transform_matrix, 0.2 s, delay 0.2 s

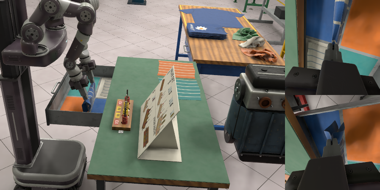R 294 -146 835, 32 4 -95, -95 2 -32, 2. L 299 48 836, 30 -13 -95, -95 0 -30, 2. Base. Camera 594 -1616 1732, 1 86 -51, 100 2 6
right matrix: -0.009 -0.947 0.322 0.294 -0.999 0.023 0.040 -0.146 -0.045 -0.322 -0.946 0.835; gripper: 0.002
left matrix: -0.038 -0.955 0.295 0.299 -0.992 0.000 -0.128 0.048 0.122 -0.298 -0.947 0.836; gripper: 0.002
base: 0.000 0.000 0.000

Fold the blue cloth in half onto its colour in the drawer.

right matrix: -0.008 -0.937 0.351 0.295 -0.999 0.025 0.046 -0.147 -0.052 -0.350 -0.935 0.829; gripper: 0.000
left matrix: -0.043 -0.943 0.329 0.300 -0.990 -0.004 -0.139 0.049 0.132 -0.332 -0.934 0.829; gripper: 0.000
